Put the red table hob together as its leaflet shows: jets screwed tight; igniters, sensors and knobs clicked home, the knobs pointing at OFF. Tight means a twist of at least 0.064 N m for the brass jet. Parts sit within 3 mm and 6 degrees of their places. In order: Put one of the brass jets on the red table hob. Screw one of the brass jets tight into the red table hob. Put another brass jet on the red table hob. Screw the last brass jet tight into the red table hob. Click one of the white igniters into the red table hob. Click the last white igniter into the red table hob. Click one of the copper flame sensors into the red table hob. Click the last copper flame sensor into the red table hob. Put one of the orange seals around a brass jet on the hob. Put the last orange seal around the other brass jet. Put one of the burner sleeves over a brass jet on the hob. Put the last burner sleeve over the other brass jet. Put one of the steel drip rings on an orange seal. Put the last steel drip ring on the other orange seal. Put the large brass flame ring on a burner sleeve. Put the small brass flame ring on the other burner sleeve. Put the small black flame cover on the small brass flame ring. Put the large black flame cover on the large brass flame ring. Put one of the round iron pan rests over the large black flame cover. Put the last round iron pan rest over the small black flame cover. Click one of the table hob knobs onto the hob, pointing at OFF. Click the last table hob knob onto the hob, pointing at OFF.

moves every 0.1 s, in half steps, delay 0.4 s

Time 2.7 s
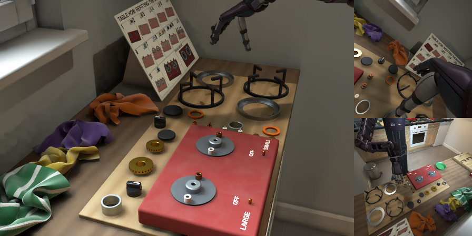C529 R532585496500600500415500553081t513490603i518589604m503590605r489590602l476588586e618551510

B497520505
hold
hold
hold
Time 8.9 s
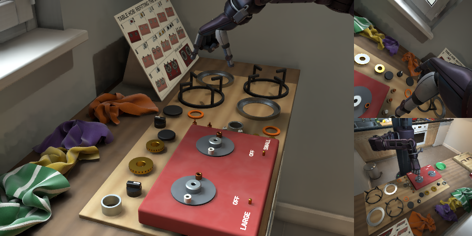C529 R520585472500600500413500550060t513489603i513588604m505537566r491533559l482532554e600550494

R569514493500470500500t500512500i500493499e569480535
R576516491500464500500t500512500i500493499e577484535
R575520490500460500500t500513500i500491499e577500535
R570520491500458500500t500511500i500489500e572512531
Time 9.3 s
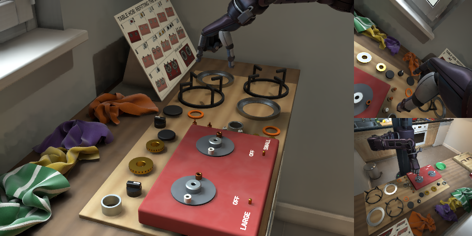C529 R523586471500600500411500546046t513498604i513577607m505537562r491533556l482533551e601549495

R568518492501458498500t500504500i500496500l501500499e570522531
R570516491501458498500t500498500i500499500e569524526
R575516488501458498500t500501499i500496499e574526524
R577516489498462499500t501515496i502482496m500500498r500501498l500500499e576522518
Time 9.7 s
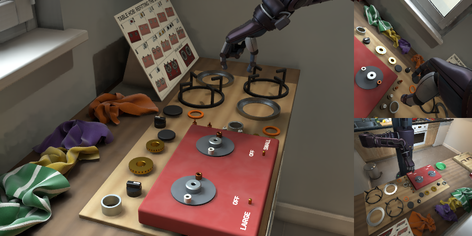C529 R537589470499600500403499523026t513513605i513567605m505537562r491533556l482533551e616547501

R573516490498468499500t500502500i500498500m500499500r500501500l500500501e571524514
R557512493500478500500t501512498i501490498m500500499r500501499l500500499
R531508495501488498500t499495502i498507502m500500501r500500501l500500501
Ri499504501
